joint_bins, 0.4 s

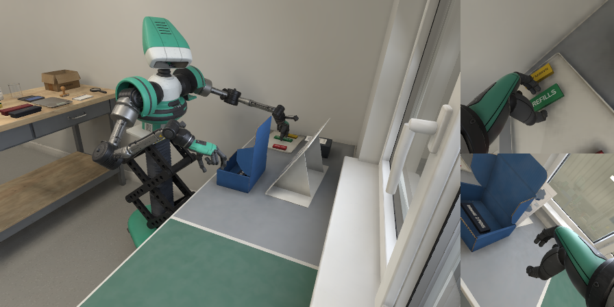R joints 20 50 6 115 67 -70 -10, 526 -295 167, 23 13 -96, 84 47 26, 56, tips 14 12 124, 23 82 125, 7 82 126, -10 40 66, -21 39 60. L joints 60 53 -53 73 30 -96 101, 556 501 23, 0 3 -100, 0 -100 -3, 47, tips 15 -17 124, 23 -79 125, 7 -79 125, -10 -40 66, -21 -39 59. Torso joints 229. Base. Camera 1042 -1139 710, -42 80 -44, 88 48 3

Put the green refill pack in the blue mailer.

128 128 127 128 128 128 128 148 128 128 128 128 128 128 128 128 128 128 128 128 128 128 128 127 127 128 126 127 130 128 123 128 129 128 128 129 128 128 129 128 129 128 129 128 128 128 128 128 128 128
